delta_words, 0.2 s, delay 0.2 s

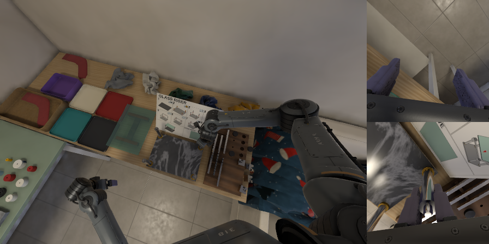R 120 833 204, 0 100 0, 70 0 71, 24. L -421 824 -37, 0 100 0, -96 0 -30, 94. Base. Head -17 68. Camera 986, 0 92 38, 100 0 0

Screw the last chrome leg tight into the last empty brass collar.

R right 1 down 1 cw 52 close 11 L right 0 B500500500
